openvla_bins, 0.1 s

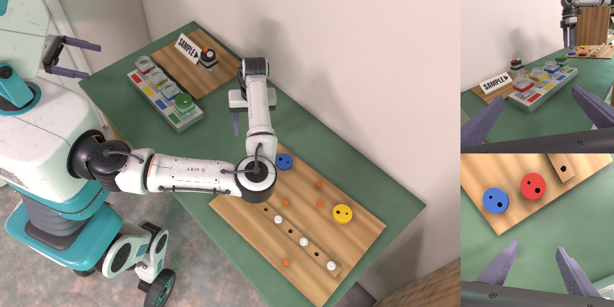R 61 -74 1113, 0 53 85, -100 6 -4, 72. L -488 -323 1246, 97 19 12, -10 84 -53, 128. Base. Camera 996, 0 -54 -84

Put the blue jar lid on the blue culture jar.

137 134 125 128 121 118 137 128 128 128 128 128 128 255 128 128 128
